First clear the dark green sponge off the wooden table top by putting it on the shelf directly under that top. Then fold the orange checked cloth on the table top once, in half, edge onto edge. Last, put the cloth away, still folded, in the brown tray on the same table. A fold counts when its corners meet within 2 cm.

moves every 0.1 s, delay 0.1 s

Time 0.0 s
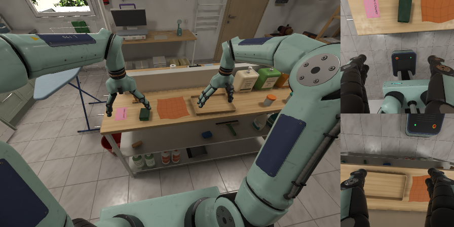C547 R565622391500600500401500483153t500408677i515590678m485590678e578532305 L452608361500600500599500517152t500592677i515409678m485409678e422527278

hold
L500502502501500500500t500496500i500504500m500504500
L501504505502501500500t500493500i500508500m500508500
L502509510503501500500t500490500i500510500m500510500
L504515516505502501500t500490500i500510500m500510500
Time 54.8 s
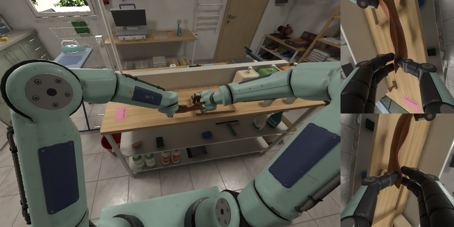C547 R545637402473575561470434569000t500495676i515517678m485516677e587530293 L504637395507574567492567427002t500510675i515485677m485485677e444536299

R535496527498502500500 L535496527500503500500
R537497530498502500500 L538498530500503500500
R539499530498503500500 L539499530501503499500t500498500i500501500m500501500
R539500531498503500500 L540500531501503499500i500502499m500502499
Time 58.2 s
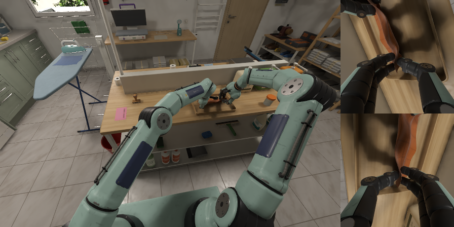C547 R600658436486591538477459588001t500492675i515516677m485516677e601561327 L559658430517582555482557420003t500512676i515486678m485485678e487589328

R501500492t500482501 L500501492e494493501
R501500491t500491501i500505501 L500501491t500506500
R502501490 L500501491
R502500490 L500501490
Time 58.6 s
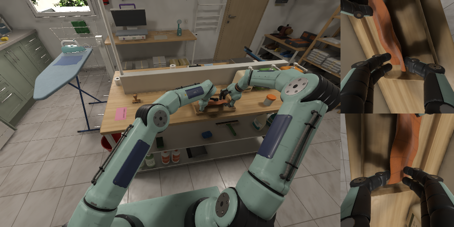C547 R601658432486591538477459588029t500473677i515525678m485525678e602558324 L559659427517582555482557420029t500527676i515475678m485475678e484586328

R502500490 L500500490
R501500490 L500501491
R501500492 L500501493
R501499494 L500499494
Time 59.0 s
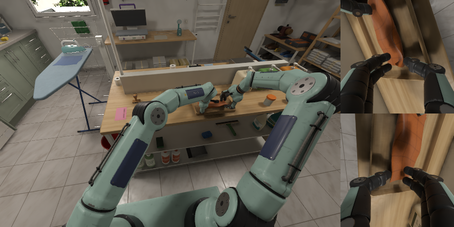C547 R601658429486591539477459588030t500473677i515525678m485525678e603557322 L559659423517582555482557420030t500527676i515474678m485474678e483583327

R501496497 L500496496
R500493498 L500493497
R500488497 L500488497
R500482496 L500482496
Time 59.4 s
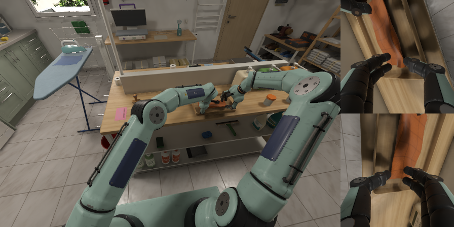C547 R602656427486591538477459588030t500473677i515525678m485525678e603554320 L560657421517582555482557420030t500527676i515474678m485474678e483580326

R501476493 L501476493
R502473490 L501473489
R505472484 L500472483
R507472478 L499472477
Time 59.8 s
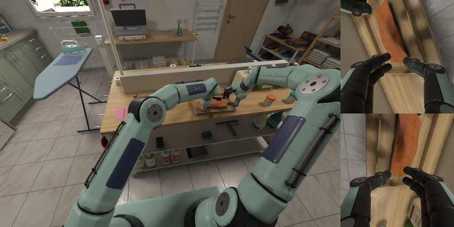C547 R602648424486591539477459588030t500473677i515525678m485525678e602550316 L560649419517582555482557420030t500527676i515474678m485474678e482575324

R509472473 L499472471
R510472470 L500472467
R512472468 L500472466e489471483
R511472468 L499473466e489474484
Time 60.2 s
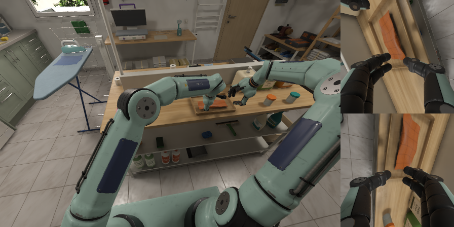C547 R606635412486591539477459588030t500473677i515525678m485525678e600540301 L560635406517582555482558420030t500527676i515474678m485474678e477559315

R510475471 L499475469
R508479475 L499479473
R507485482 L500485481
R504491489 L500491489
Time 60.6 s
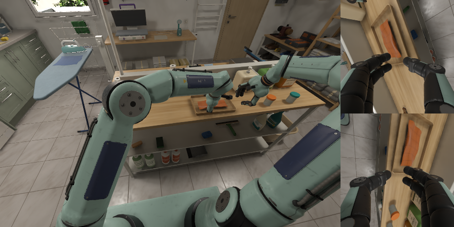C547 R610625402486591539477459588030t500473677i515525678m485525678e598535293 L560626394517582555482558420030t500527676i515474678m485474678e474552310

R502496495 L500496495
hold
hold
hold
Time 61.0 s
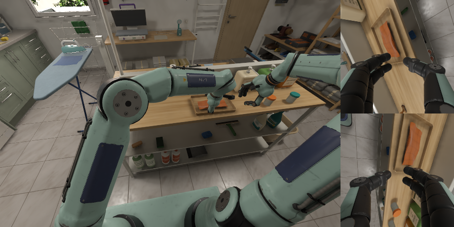C547 R611623398486591539477459588030t500473677i515525678m485525678e597534290 L560624391517582555482557420030t500527676i515474678m485474678e473550308

R499502504t500499500i500502500m500502500
R497504507t500495500i500505500m500505500
R495507513499500499500t500492500i500508500m500508500
R494510519498500499500t500490500i500510500m500510500
